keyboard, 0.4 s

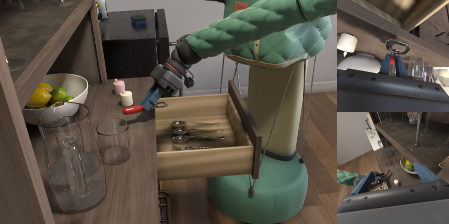R -171 155 1149, -25 44 -86, -96 3 29, 110. L -93 481 914, -67 68 -31, 38 -5 -92, 16. Camera 707, -3 49 87, 100 5 0

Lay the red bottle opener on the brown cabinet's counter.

R> d1 w1 L> a63 f8 s16 e2 l1 x15
